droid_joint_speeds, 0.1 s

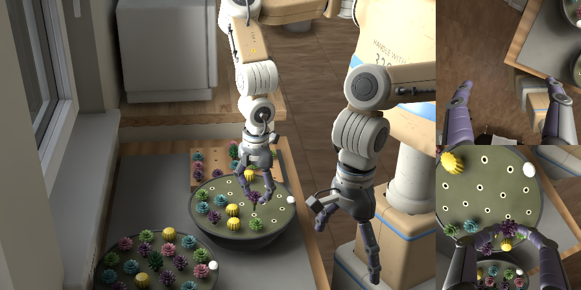R joints 93 13 -116 95 -64 0 61, 373 -147 153, 1 0 -100, -35 94 0, 26, tips 0 -20 145, 0 22 146. L joints 117 24 -121 96 -68 23 -111, 419 234 299, 0 0 -100, 0 -100 0, 126, tips 0 75 146, 0 -74 147. Torso joints 633. Base. Camera 956 805 982, -39 -76 -53, -88 47 -2

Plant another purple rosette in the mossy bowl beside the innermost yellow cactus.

[-0.01, 0.08, -0.01, 0.09, 0.01, -0.05, 0.01, 0.91, 0.000, 0.000, 0.000, 0.000, 0.000, 0.000, 0.00, 0.00, 0.00, 0.00, 0.00, 0.00, 0.00, 0.00, 0.000, 0.000, 0.000, 0.000, 0.000, 0.000, 0.000, 0.000, 0.000, 0.00]
